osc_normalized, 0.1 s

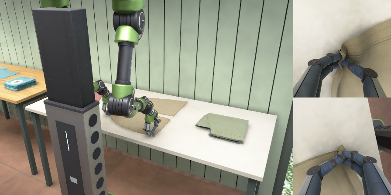R 303 -206 15, 0 0 -100, -95 31 0, 0, tips 0 -6 141, 12 9 144, -12 8 144. L 416 198 15, 0 0 -100, 88 -47 0, 0, tips 0 6 141, 12 -8 143, -12 -9 144. Base. Camera -938 -867 856, 80 45 -39, 48 -88 -2

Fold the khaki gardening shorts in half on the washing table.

[0.000, 0.000, 0.000, 0.000, 0.000, 0.000, 1.00, 0.000, 0.000, 0.000, 0.000, 0.000, 0.000, 0.000, 0.000, 0.000, 0.000, 0.000, 0.000, 0.000, 0.000, 0.000, 1.00, 0.000, 0.000, 0.000, 0.000, 0.000, 0.000, 0.000, 0.000, 0.000, 0.000, 0.000, 0.000]
